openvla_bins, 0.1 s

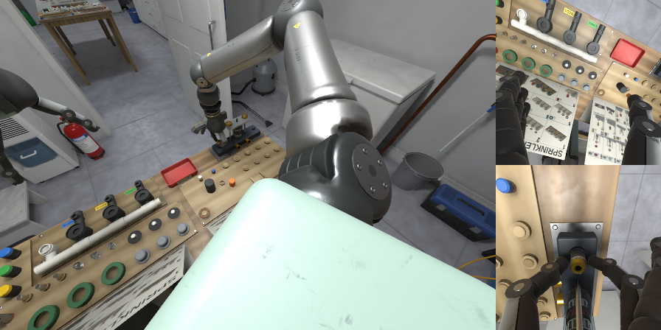R -129 -104 793, 1 57 82, -67 -60 43, 25, tips 0 -22 144, 23 92 137, 0 20 146, -23 94 136. L -387 -37 359, 0 62 79, 54 -66 52, 126, tips 0 76 145, 23 -74 147, 0 -74 147, -23 -74 147. Camera 623, 0 -62 -79

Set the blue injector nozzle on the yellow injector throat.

128 125 123 128 128 128 52 128 128 128 128 130 127 128 129 128 128 129 127 128 128 128 128 128 128 255 128 128 128 128 128 128 128 128 128 128 128 128
